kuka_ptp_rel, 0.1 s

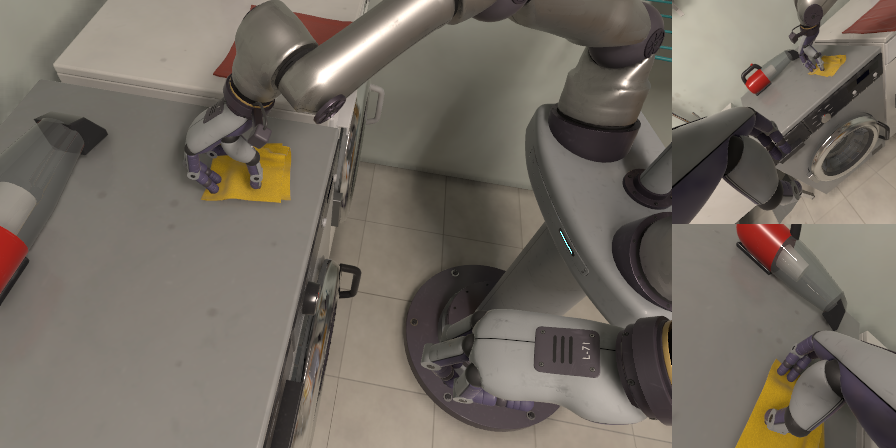R joints -26 68 48 -40 55 52, 700 -1 24, -17 4 -98, 97 -17 -18, 50, tips 16 18 137, 25 84 138, 6 84 137, -11 31 88. L joints 8 2 112 2 32 -37, 434 349 147, 0 0 -100, -93 37 0, 40, tips 17 -23 137, 25 -80 138, 5 -80 138, -11 -31 88. Camera 607 453 574, -9 -55 -83, -100 8 5

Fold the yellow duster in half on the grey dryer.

R: PTP_REL {A1 0.04, A2 0.39, A3 -0.95, A4 0.24, A5 0.39, A6 -0.46}
R: GRIP(42.6)
R: SET_thumb({thumb_x -0.9, thumb_y -3.2, thumb_z 1.0})
R: SET_middle({middle_x 0.0, middle_y -2.5, middle_z 0.2})
R: SET_ring({ring_x 0.0, ring_y 1.1, ring_z 1.1})
L: GRIP(40.6)
